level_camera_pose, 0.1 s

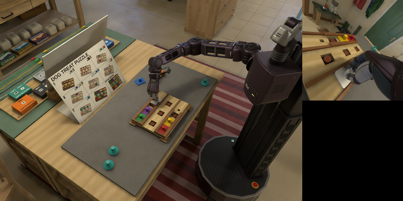R 27 1049 1000, 4 100 -4, -15 -3 -99, 10, tips 13 26 104, 21 48 106, 5 49 104, -9 36 47, -18 35 43. Base. Camera 1120, 0 73 68, 100 0 0
R507762500504600496485497401010t500500500i500500500m500500500r500500500l500500500 B500500500

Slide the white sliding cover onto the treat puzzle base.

R504762495504600496484497401000t504518494i496487495m500495499
